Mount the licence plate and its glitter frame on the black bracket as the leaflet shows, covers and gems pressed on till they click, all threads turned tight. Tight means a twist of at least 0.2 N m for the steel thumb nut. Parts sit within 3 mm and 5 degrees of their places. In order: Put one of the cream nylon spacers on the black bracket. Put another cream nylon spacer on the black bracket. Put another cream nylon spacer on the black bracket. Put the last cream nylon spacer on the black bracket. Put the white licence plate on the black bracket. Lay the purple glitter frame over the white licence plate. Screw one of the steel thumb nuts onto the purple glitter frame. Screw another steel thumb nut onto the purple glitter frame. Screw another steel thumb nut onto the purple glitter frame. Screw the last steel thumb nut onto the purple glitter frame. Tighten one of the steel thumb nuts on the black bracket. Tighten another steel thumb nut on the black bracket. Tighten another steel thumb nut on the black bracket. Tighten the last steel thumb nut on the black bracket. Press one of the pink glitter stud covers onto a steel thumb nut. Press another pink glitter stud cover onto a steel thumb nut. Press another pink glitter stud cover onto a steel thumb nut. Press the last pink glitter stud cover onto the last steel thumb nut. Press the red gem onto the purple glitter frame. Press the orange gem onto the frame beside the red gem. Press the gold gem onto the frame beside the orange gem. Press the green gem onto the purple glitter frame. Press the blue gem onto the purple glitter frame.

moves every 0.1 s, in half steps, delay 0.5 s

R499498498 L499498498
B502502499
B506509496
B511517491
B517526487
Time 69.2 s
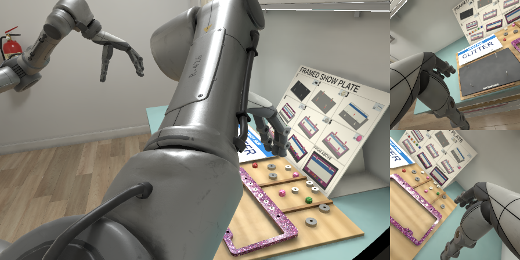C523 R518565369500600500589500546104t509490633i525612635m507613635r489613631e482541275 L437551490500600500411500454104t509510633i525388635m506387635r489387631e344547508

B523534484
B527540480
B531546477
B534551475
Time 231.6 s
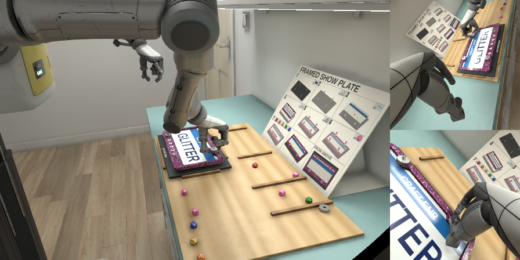C523 R507614472500600500584500554012t517532621i518573623m507547580r489543571e496506391 L451573558500600500416500554018t516473622i517425624m507453580r489457572e350497595

R464496510t502513499e499502514
R453498477t503514498e501500489
R469500458t501505499e502502472
R496498459t500498500
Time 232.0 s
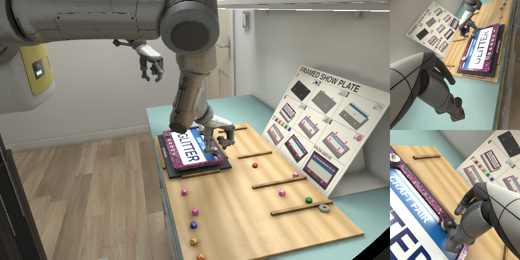C523 R512615472500600500584500554022t515522622i518573623m507547580r489543571e496507391 L451573557500600500416500554018t516473622i517425624m507453580r489457572e350497595

R511500458t499496501
R517502461
R530502489i500489498
R544500520t500499500i500490498e500496524
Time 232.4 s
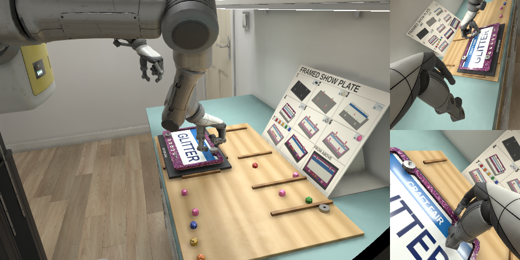C523 R504614475500600500584500554013t517531622i518573623m507547580r489543571e496507394 L451573558500600500416500554018t516473622i517425624m507453580r489457572e350497596

R529498536i500495499e500498543
R502498538i500501500e499500541
R485498537
R478498535t501508499i499503501
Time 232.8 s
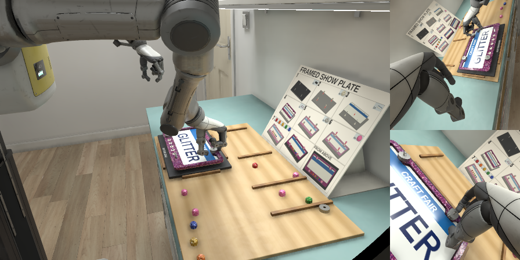C523 R506614468500600500584500554018t516529622i517579625m507547580r489543571e497506387 L451573558500600500416500554018t516473622i517425624m507453580r489457572e350497595

R465496509t502512498
R453496477t502512498i500501500
R469498458t501505499e502500475
R494500457t500499501
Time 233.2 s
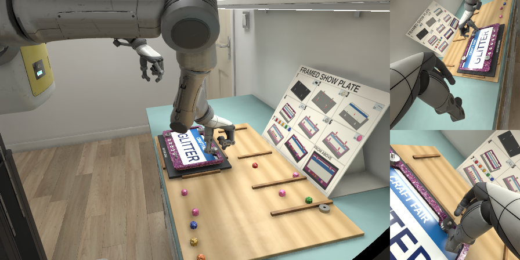C523 R512615473500600499584501554021t515521623i518570623m507547580r489543571e496506392 L451573557500600500416500554018t516473622i517425624m507453580r489457572e350497595

R511500458
R517502461t499497501i499493499
R532502488i500489498
R546500519t500499500i501490498e500494524
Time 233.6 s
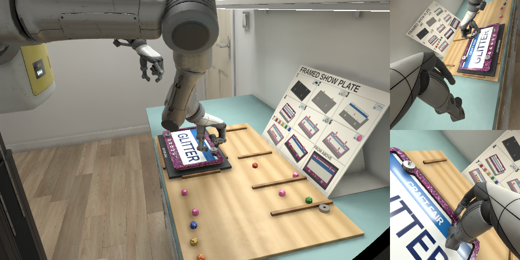C523 R504614475500600500584500554014t516530622i517573624m507547580r489543571e496507393 L451573558500600500416500554018t516473622i517425624m507453580r489457572e350497595

R529498536
R500498537i500501500
R485498537
R481498536t501507499
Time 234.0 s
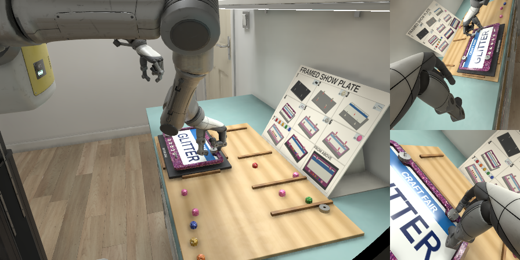C523 R506614468500600500584500554018t516529623i517580625m507547580r489543571e497506387 L451573558500600500416500554018t516473622i517425624m507453580r489457572e350497596

R473496508t502512498i500501500e499502514
R465498475t502513498e501498486
R474498461
R491498463t500499500
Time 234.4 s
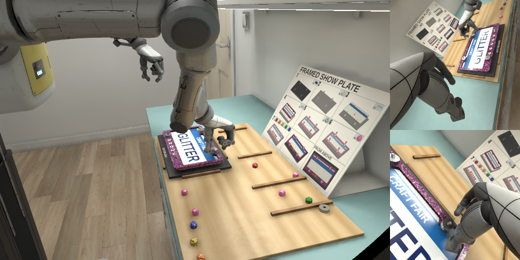C523 R512614473500600499584501554021t515522623i518571623m507547580r489543571e496506392 L451573557500600500416500554018t516473622i517425624m507453580r489457572e350497595

R504498465
R508502467
R519502489t500498500i500493499
R530500516i500492499e500498521
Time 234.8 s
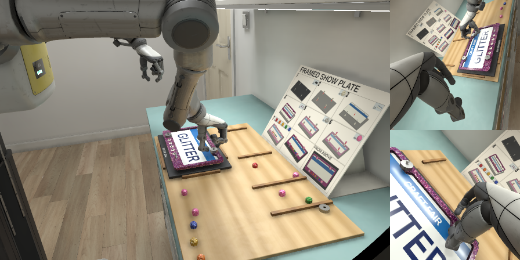C523 R506614475500600500584500554014t516530622i518573623m507547580r489543571e496506394 L451573558500600500416500554018t516473622i517425624m507453580r489457572e350497596

R521498530i500497499e500498537
R505498530i500501500e499500535
R494498529
R488496529t501505500
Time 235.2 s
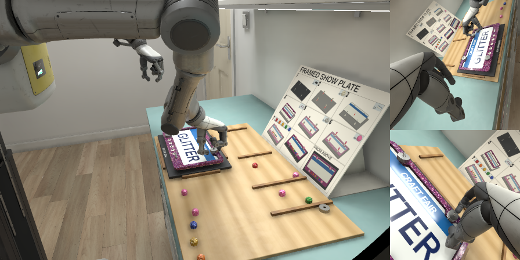C523 R506614468500600500584500554018t516529622i517578624m507547580r489543571e497506388 L451573558500600500416500554018t516473622i517425624m507453580r489457572e350497596

R475498508t502509499
R466498482t502510499
R475500466t501504499e501500480
R492498464t500499500e501496480
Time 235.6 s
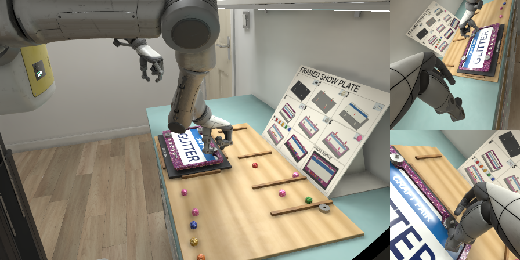C523 R510615473500600499584501554020t515524622i518572623m507547580r489543571e496506392 L451573557499600500416500554018t516473622i517425624m507453580r489457572e350497595

R504498465
R509500465i500495499
R522502486i500492499
R533502514i500492498
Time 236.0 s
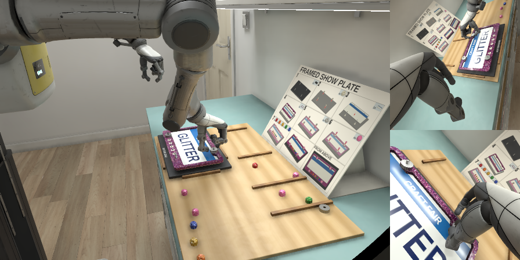C523 R506614475500600500584500554015t516529622i518573623m507547580r489543571e496507393 L451573558500600500416500554018t516473622i517425624m507453580r489457572e350497595

R521500530
R504498531i500501500e499498535
R492496531
R487496530
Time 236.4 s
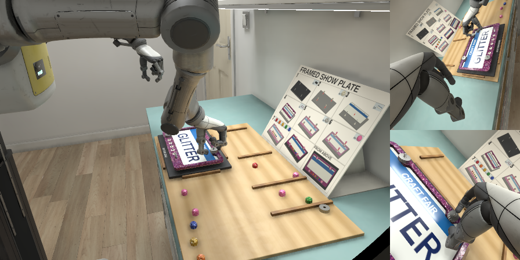C523 R506614469500600500584500554018t516529622i517579625m507547580r489543571e497506388 L451573558500600500416500554018t516473622i517425624m507453580r489457572e350497596

R474496510t502509499
R466496482t502510499
R477498467t501505499
R494500466t500499500e501496483
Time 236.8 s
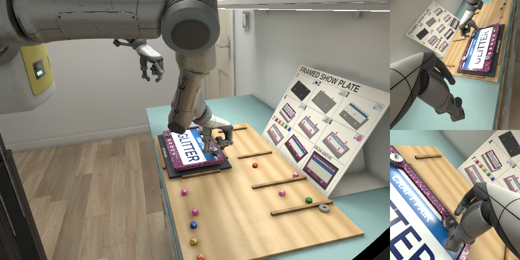C523 R510615472500600500584501554020t515524622i518572623m507547580r489543571e496506392 L451573557500600500416500554018t516473622i517425624m507453580r489457572e350497595

R504500465
R506502468
R509502492i500493499
R509502519i500492498
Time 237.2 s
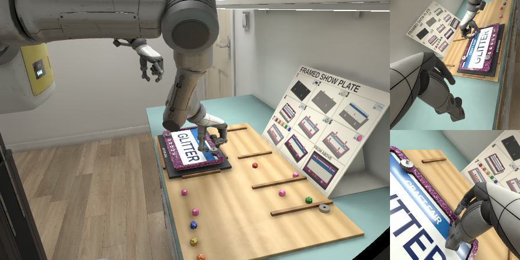C523 R506614475500600500584500554015t516529622i518573623m507547580r489543571e496506393 L451573558500600500416500554018t516473622i517425624m507453580r489457572e350497595

R505498524i501493498
Ri500496499
Ri500501500
Ri500502501
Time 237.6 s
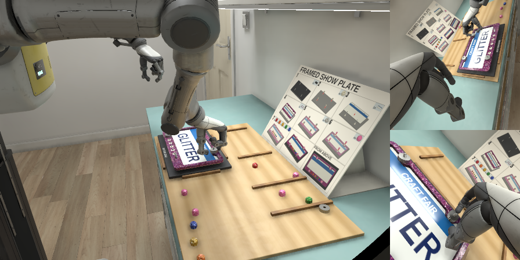C523 R506614469500600500584500554019t516528622i517579625m507547580r489543571e497505388 L451573558500600500416500554018t516473622i517425624m507453580r489457572e350497595

Ri500502501
hold
R502484496t499498500i499503500
R505458490500502500500e502462493
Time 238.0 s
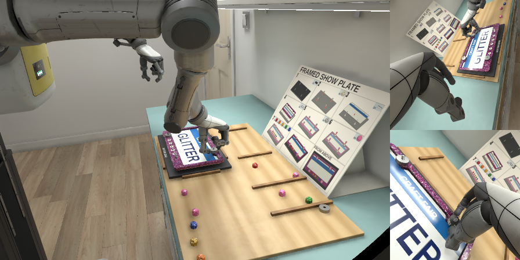C523 R507614472500600500584500554015t516528622i518571623m507547580r489543571e496506391 L451573557500600500416500554018t516473622i517425624m507453580r489457572e350497595

R520448472500504500500e500450479
R543462443500506500500e499460456
R562480425500508500500e497476439
R568496419500508500500e496488437
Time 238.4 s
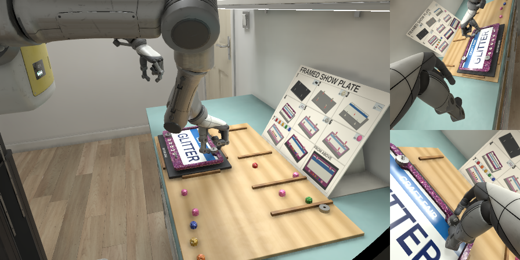C523 R508614472500600500584500554016t516528622i518573624m507547580r489543571e496506391 L451573557500600500416500554018t516473622i517425624m507453580r489457572e350497595

R568504419500508500500
R568504419500508500500e490516431
R566506421500508500500
R566506421502508499500
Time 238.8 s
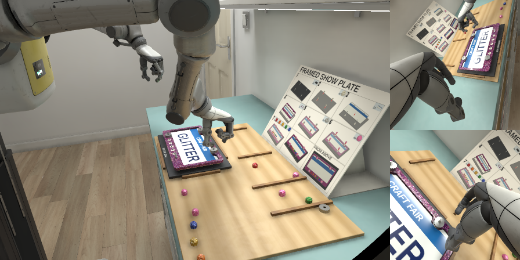C523 R513606466500600500586500552019t516526622i517576624m507547580r489543571e496497385 L451573558500600500416500554018t516473622i517425624m507453580r489457572e350497595

R568506419502508499500
R566506418502510499500
R566504418500510497500e492502473
R566506421499508498500e494504481
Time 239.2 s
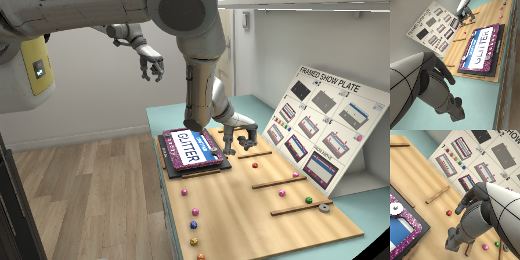C523 R528606449500600500589500546019t516526622i517576624m507547580r489543571e495497371 L451573557500600500416500554018t516473622i517425624m507453580r489457572e350497595

R566506421500508500500e494510481
R566506418500508500500e494514481
R569504418500508497500e496516490
R566508421500508497500
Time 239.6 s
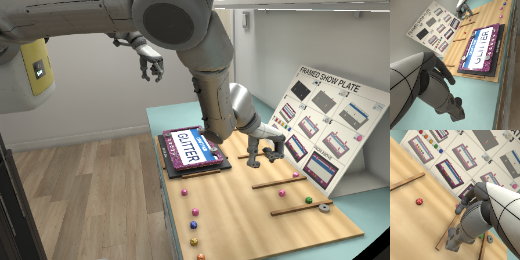C523 R543608432500600500591500540019t516526622i517576624m507547580r489543571e492500359 L451573557500600500416500554018t516473622i517425624m507453580r489457572e350497595

R555518433502508499500
R536534456
R519532476499502498500
R505516490
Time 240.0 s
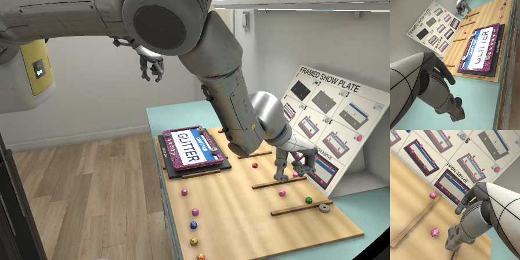C523 R558610415500600500594500535019t516526622i517576624m507547580r489543571e491501355 L451573557500600500416500554018t516473622i517425624m507453580r489457572e350497595

R499502498
hold
hold
R497510500
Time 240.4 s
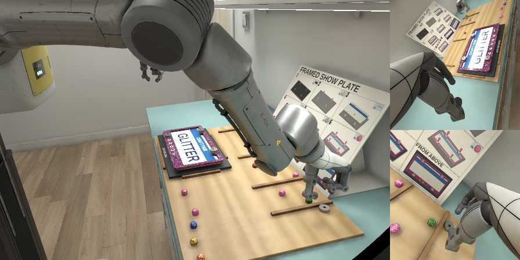C523 R570614401500600501595500531019t516526622i517576624m507547580r489543571e490507354 L451573557500600500416500554018t516473622i517425624m507453580r489457572e350497595

R497522500
R497526500
R499522498
R499516498
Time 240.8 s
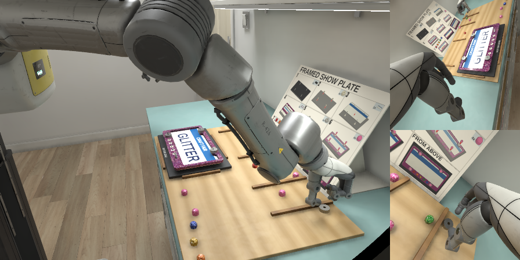C523 R571616400501600500595499530019t516526622i517576624m507547580r489543571e490509354 L451573557500600500416500554018t516473622i517425624m507453580r489457572e350497595

R497508500
hold
hold
hold
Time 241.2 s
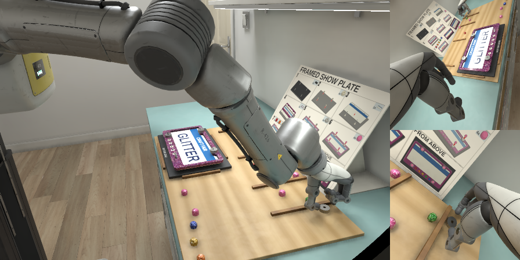C523 R571620400501600500595499530019t516526622i517576624m507547580r489543571e490513355 L451573557500600500416500554018t516473622i517425624m507453580r489457572e350497595

Rt500502500i500499500
Rt501505500i501496500
hold
Rt501505500i501496500
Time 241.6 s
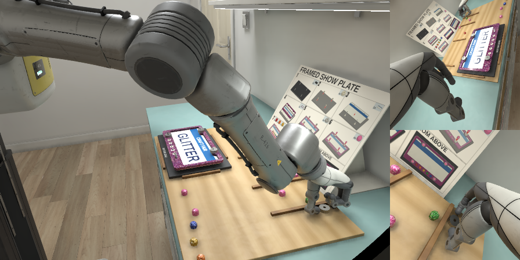C523 R571622400501600500595499530019t516526622i517576623m507547580r489543571e490516355 L451573557500600500416500554018t516473622i517425624m507453580r489457572e350497595

Rt501504500i500496500
Rt501504500i500496500
Rt501505500i500496500
Rt500501500i500499500
Rt500503499i501496499m500500499r500500499
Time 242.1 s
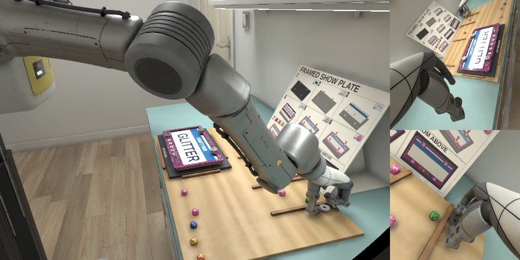C523 R571623400501600500595499530014t516530622i518573623m507547580r489543571e490516355 L451573557500600500416500554018t516473622i517425624m507453580r489457572e350497595

Rt500506498i501493498m500500496r500500497
Rt500506498
Rt500506498i501492498m500500497r500500497
Rt500506498m500500497r500500497
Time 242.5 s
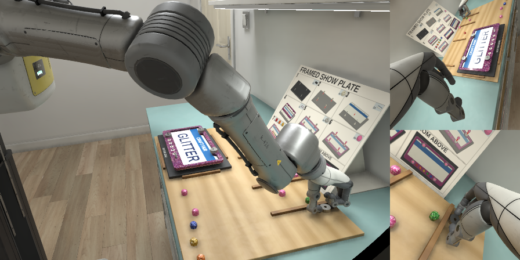C523 R571622400501600500595499530009t517534622i518572624m507547580r489543571e490516355 L451573557500600500416500554018t516473622i517425624m507453580r489457572e350497595

Rt500506499i501493498m500500497r500500497
Rt500506499m500500497r500500497
R497500497t500506498m500500497r500501497
R497494497
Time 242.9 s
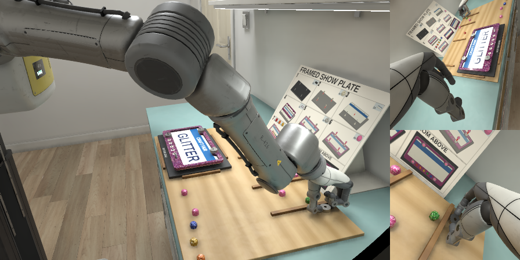C523 R571623400501600500595499530008t517535622i518571623m507547576r489543569e490516355 L451573557500600500416500554018t516473622i517425624m507453580r489457572e350497595

R496484498t500506498m500500497r500501497
R493460504
R479440513500498500500t500506498m500501497r500501498
R450444531500496500500
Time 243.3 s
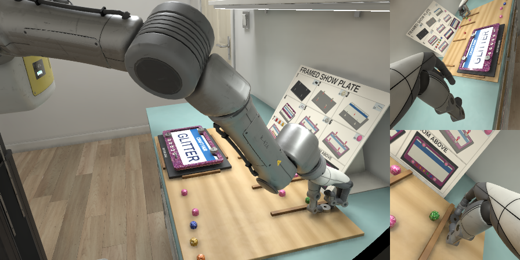C523 R571622400501600500595499530008t517535622i518571623m507547573r489543565e490516355 L451573557500600500416500554018t516473622i517425624m507453580r489457572e350497595

R425460547500494500500e498456486
R413476558501492502500t500506498r500501499e498468491
R408488562501492502500e500480500
R407494563501492502500e501490502
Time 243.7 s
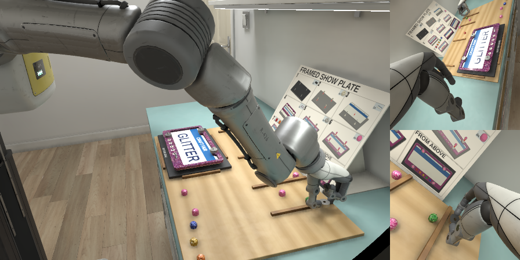C523 R570617401501600500595499530008t517535622i518571623m507547569r489545561e490512354 L451573557499600500416500554018t516473622i517425624m507453580r489457572e350497595

R408492562501492502500
R407492560500492503500
R407492560498492501500
R408492562500492500500e511502525
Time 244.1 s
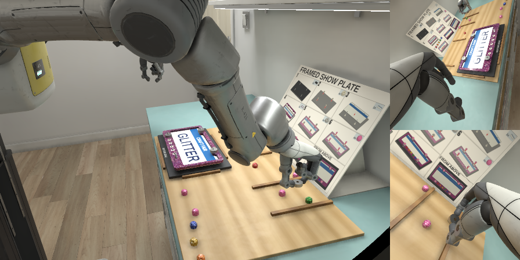C523 R554610412502600500594498535009t517535622i518571623m507548568r489546560e489502350 L451573557500600500416500554018t516473622i517425624m507453580r489457572e350496595

R408492562501492502500e511504533
R407492560500492503500e516502536
R408492559500492503500e517508541
R408492559500492500500e515514548
